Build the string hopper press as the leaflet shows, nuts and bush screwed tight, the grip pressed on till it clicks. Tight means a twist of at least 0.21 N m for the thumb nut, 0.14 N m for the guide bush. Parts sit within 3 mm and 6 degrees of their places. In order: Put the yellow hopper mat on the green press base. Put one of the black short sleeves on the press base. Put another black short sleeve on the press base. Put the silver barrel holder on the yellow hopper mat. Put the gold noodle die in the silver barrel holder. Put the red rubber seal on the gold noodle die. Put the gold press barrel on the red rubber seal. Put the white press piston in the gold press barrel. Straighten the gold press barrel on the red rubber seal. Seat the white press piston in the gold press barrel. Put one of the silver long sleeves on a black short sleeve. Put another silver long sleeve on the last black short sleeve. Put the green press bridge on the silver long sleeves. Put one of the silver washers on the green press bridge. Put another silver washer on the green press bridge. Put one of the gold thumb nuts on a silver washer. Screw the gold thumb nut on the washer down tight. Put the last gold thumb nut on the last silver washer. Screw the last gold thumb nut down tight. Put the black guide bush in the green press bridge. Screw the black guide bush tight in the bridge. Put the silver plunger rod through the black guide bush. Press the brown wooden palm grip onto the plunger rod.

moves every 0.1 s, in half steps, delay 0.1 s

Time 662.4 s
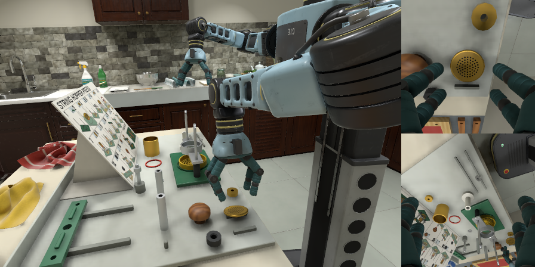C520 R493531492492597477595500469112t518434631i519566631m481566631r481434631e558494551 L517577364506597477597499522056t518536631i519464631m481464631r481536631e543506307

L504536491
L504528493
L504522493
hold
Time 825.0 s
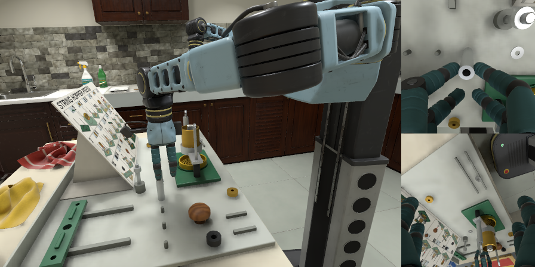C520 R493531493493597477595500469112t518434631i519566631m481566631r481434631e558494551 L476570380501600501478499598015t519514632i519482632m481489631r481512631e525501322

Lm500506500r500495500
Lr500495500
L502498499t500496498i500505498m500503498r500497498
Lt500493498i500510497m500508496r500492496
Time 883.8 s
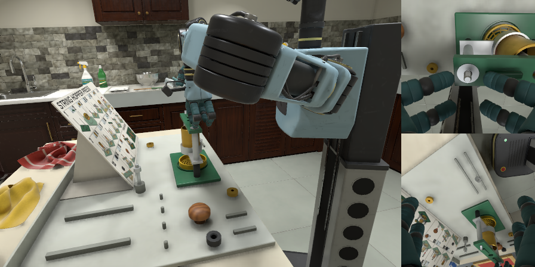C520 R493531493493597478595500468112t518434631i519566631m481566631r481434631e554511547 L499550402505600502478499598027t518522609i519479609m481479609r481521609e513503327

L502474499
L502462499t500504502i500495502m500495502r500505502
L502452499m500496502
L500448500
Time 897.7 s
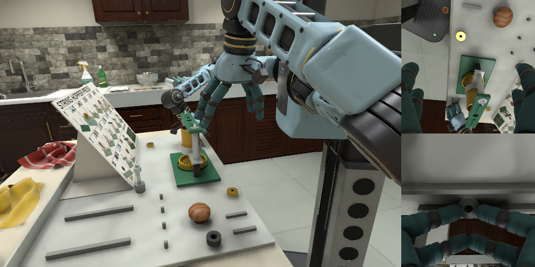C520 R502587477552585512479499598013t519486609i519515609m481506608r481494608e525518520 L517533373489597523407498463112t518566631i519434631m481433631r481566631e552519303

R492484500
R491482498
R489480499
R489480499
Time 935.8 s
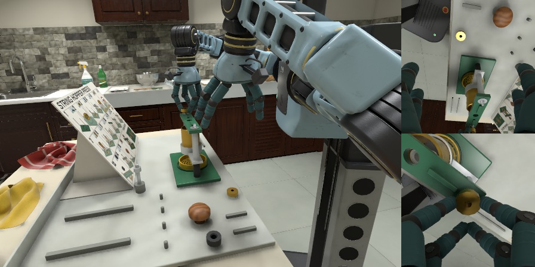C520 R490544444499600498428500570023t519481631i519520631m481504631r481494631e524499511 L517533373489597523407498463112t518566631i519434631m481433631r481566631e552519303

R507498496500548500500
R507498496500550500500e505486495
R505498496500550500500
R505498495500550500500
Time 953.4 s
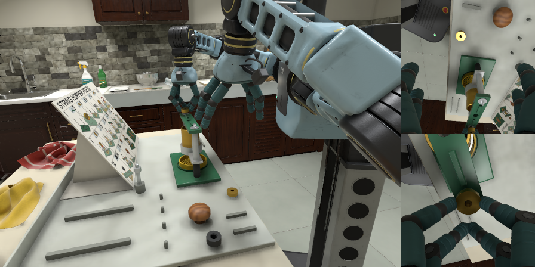C520 R487545446500600498401500515022t518481630i519520631m481505631r481495631e524500511 L517533373489597523407498463112t518566631i519434631m481433631r481566631e552519303

R511500501500550500500
R510500499498550501500
R510500499498548501500
R510500497500548500500
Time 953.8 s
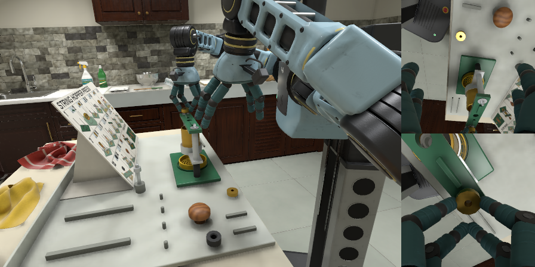C520 R488545445500600498410500543022t518481630i519519631m481505631r481495631e525498512 L517533373489597523407498463112t518566631i519434631m481433631r481566631e552519303

R510500497500550500500
R510500497500550500500
R510500497500550500500
R507498496500550500500
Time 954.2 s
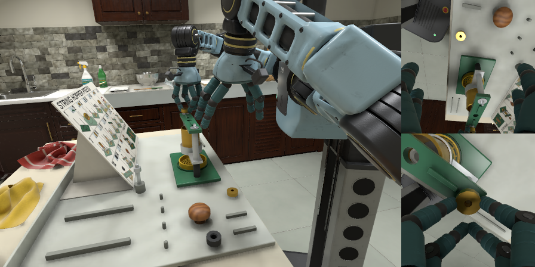C520 R490545444499600498428500570022t518481630i519519631m481505631r481495631e525497511 L517533373489597523407498463112t518566631i519434631m481433631r481566631e552519303

R507498496500550500500
R507498496500550500500e504486493
R507500496500550500500
R505500495500548500500
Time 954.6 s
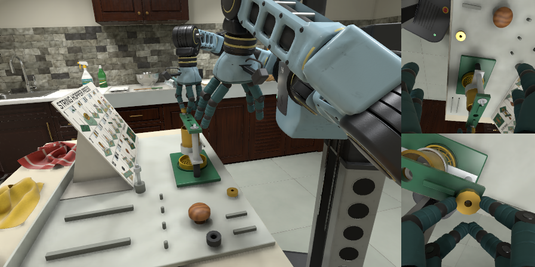C520 R491545443498600499448500586022t518481630i519519631m481505631r481495631e525496511 L517533373489597523407498463112t518566631i519434631m481433631r481566631e552519303

R505500495500548500500
R503498495500550500500
R499500504500488500500
R497500505
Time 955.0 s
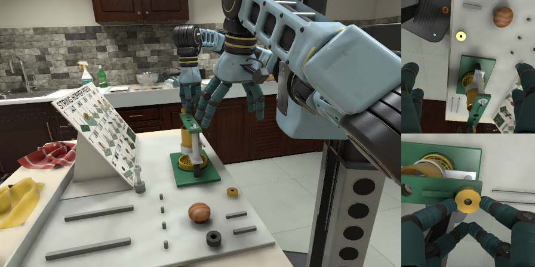C520 R492545442499600499474500597022t516481630i519519631m481505631r481495631e526494509 L517533373489597523407498463112t518566631i519434631m481433631r481566631e552519303

hold
Ri499480492
Rt501512496i499480492
R500500500501504502500i499480492
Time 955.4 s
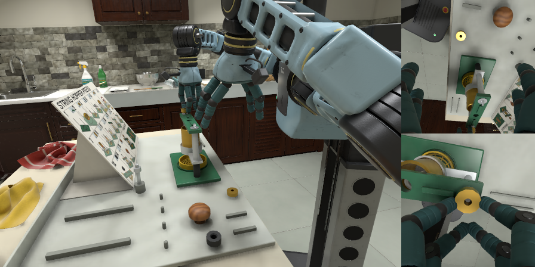C520 R492545443499600499463500593022t518481631i519519631m481505631r481495631e525495510 L517533373489597523407498463112t518566631i519434631m481433631r481566631e552519303

R502500499501512502500i499480492
R502500499500522500500i499480492
R501500498498526501500i498480492
R501500498498528501500i498480492
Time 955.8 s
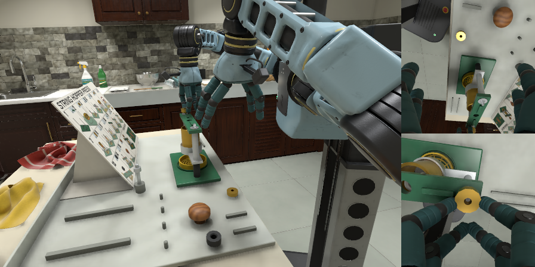C520 R492545442499600500468500595022t518481631i519519631m481505631r481495631e525494510 L517533373489597523407498463112t518566631i519434631m481433631r481566631e552519303

R499500496501530502500i498480492
R499500496501528502500i498480492
R501500502500494500500i498480492
Ri498480492
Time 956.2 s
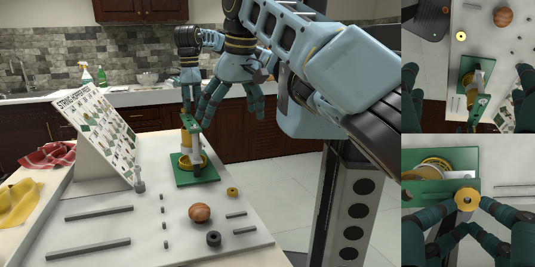C520 R493545441499600500484500599022t517481630i519519631m481505631r481495631e526494509 L517533373489597523407498463112t518566631i519434631m481433631r481566631e552519303

Ri498481492
Ri498481492
Ri497481492
R502500501500500500500i497481492
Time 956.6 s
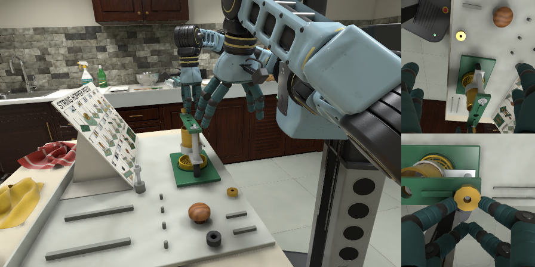C520 R493545442499600499477500597021t518481630i519518631m481505631r481495631e526494510 L517533373489597523407498463112t518566631i519434631m481433631r481566631e552519303

Ri497481492
Ri497482492
Ri497482492
R502498501500500500500i497482493
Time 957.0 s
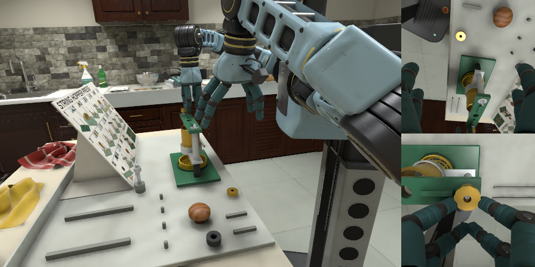C520 R493545442499600499478500598020t518481630i519518630m481505631r481495631e526494510 L517533373489597523407498463112t518566631i519434631m481433631r481566631e552519303

Ri497482493
Ri497482493
Ri497482493
R502500501500500500500i497482493
Ri497482493
Ri497482493
Ri497483493
Ri497483493m500482490r500518490
Rt500505498i499492497m500491496r500509496
Rt500499500i500501500m500501500r500499500
Rt500497500i500502500m500502500r500498500
Rt500496500i500504500m500504500r500496500
Rt500488500i500512500m500517500r500482500
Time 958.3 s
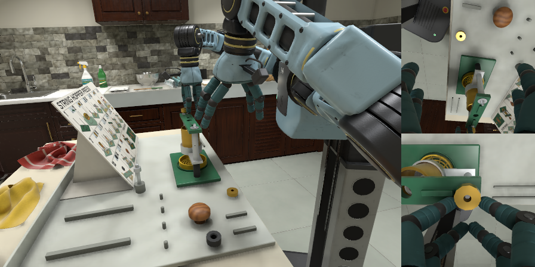C520 R493545442500600500478500598024t518479630i519520630m481508631r481493631e526494510 L517533373489597523407498463112t518566631i519434631m481433631r481566631e552519303

Rt500486500i500513500m500520500r500480500
R502498501t500486500i500507500
Rt500491500i500500501
Rt500499501
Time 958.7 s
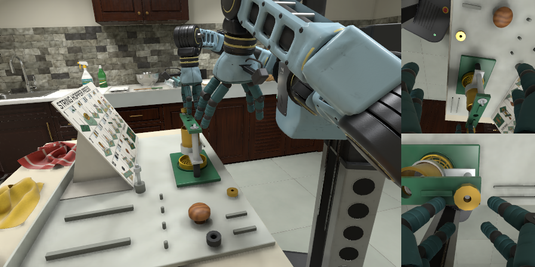C520 R493545442500600500478500598050t518464631i519530631m481526632r481474631e526494510 L517533373489597523407498463112t518566631i519434631m481433631r481566631e552519303

Rt500503500i500498500
Rt500504500i500499500
Rt500503500
hold
hold
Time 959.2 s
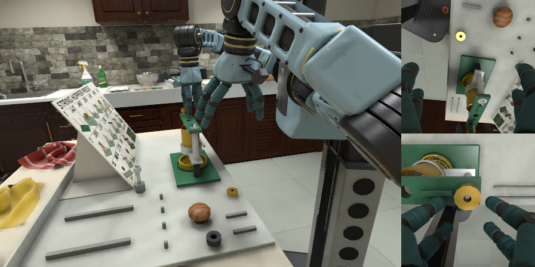C520 R493545442500600500478500598045t518467631i519528631m481528631r481472631e526494510 L517533373489597523407498463112t518566631i519434631m481433631r481566631e552519303

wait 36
R501498502
R498496501499498502500
R496496499
R494496500499498502500
R494498500t500503500
R496498499t500505500
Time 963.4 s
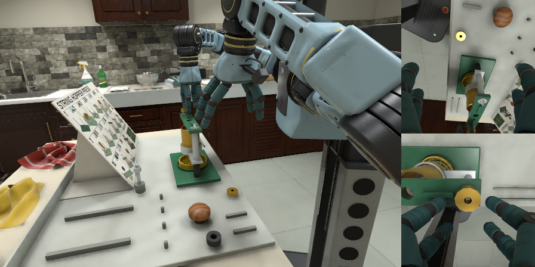C520 R492544442499600499477501597045t518467631i519528631m481528631r481472631e526494510 L517533373489597523407498463112t518566631i519434631m481433631r481566631e552519303

hold
hold
R501500502
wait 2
R502498501
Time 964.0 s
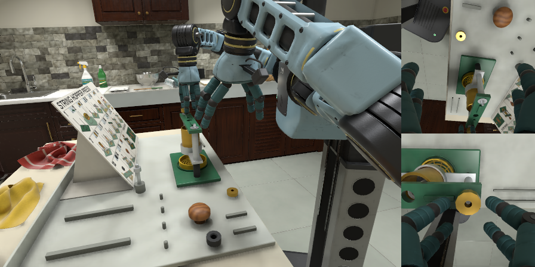C520 R491544441499600499477501597040t518472631i519528631m481528631r481472631e525494509 L517533373489597523407498463112t518566631i519434631m481433631r481566631e552519303

Ri500499500m500498500r500501500
R505498503t500504499i500493499m500493498r500506499
Rt500505500i500495500m500494500r500505500
R505500503i500495500m500495500r500505500
Rt500504500i500496500m500496500r500504500
Rt500505500i500495500m500495500r500504500
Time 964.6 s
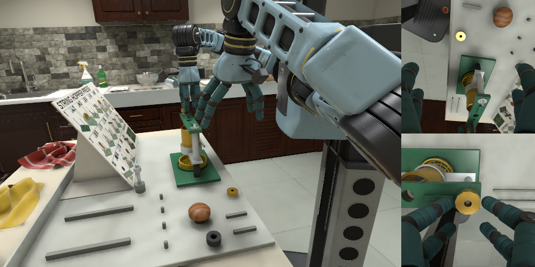C520 R491544441499600499477501597031t518476631i519523631m481522631r481477631e525494509 L517533373489597523407498463112t518566631i519434631m481433631r481566631e552519303

Ri500495500m500495500r500504500
Rt500502500i500501500m500496500r500504500
Rt500499500i500501500m500495500r500504500
Rm500495500r500504500
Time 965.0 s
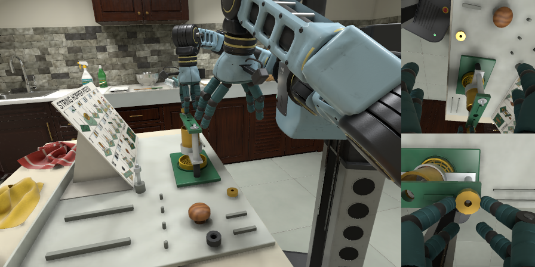C520 R491544441499600499477501597026t518479631i519521631m481517631r481481631e525494509 L517533373489597523407498463112t518566631i519434631m481433631r481566631e552519303

Rr500504500
Rm500495500r500504500
Rm500495500r500504500
Rr500504500
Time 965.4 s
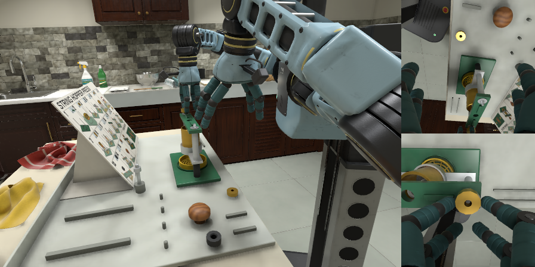C520 R491544441499600499477501597028t518478631i519522631m481512631r481486631e525494509 L517533373489597523407498463112t518566631i519434631m481433631r481566631e552519303

Rm500495500r500501500
Rm500495500r500498500
Rt500501500i500498500m500499500r500501500
R502498499500510500500t500505498i500491497m500495497r500507497
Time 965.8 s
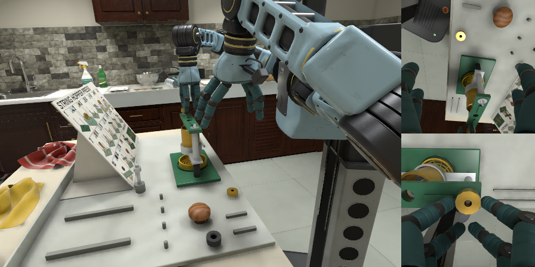C520 R491544441499600499477501597028t518478631i519522631m481507631r481488631e525494509 L517533373489597523407498463112t518566631i519434631m481433631r481566631e552519303

R503498497500526500500t500510497i500485495m500490494r500514495
R503498495500540500500t500511496i500482493m500487492r500515493
R505498495500548500500i500483494m500488494
R505498495500550500500
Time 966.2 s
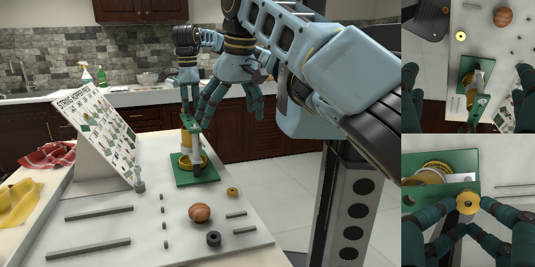C520 R492544441499600499492500600023t518480630i519520631m481504629r481493629e525493508 L517533373489597523407498463112t518566631i519434631m481433631r481566631e552519303

R502498493500550500500
R502498493500550500500
R502498493501550502500
R500498494501550502500
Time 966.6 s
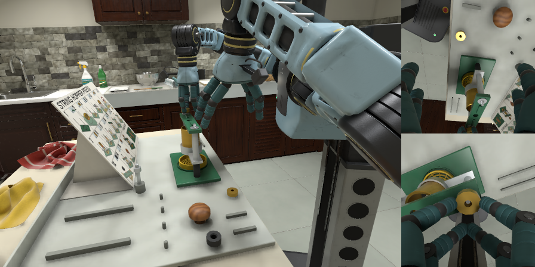C520 R492544439499600500518500598023t518480630i519520631m481504629r481493629e525492507 L516533373489597523407498463112t518566631i519434631m481433631r481566631e552519303

R500498494500550500500
R498498494500550500500
R498498494500550500500
R498498494501550502500e503486487
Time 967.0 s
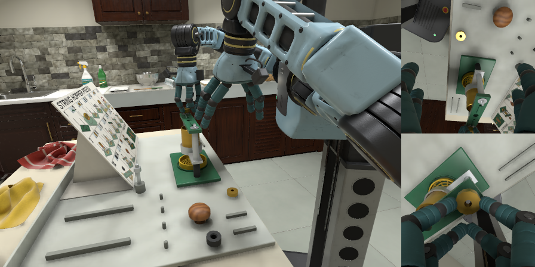C520 R491544438499600500546500589023t518481630i519520631m481504629r481493629e526491506 L517533373489597523407498463112t518566631i519434631m481433631r481566631e552519303

R498498494501550502500
R496498495500550500500
R496498495500550500500
R495498497500550500500
